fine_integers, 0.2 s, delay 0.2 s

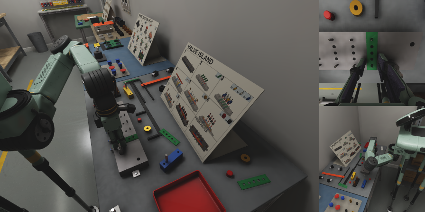R 467 -45 51, 0 0 -100, -1 -100 0, 33. Base. Camera 480 -460 517, 27 72 -64, 91 -40 -6
46736,-4501,5060,-31387,101,66,3254,0,0,0

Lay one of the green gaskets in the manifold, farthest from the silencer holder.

46574,-4550,5903,-31381,128,103,3258,-4,-1,-1
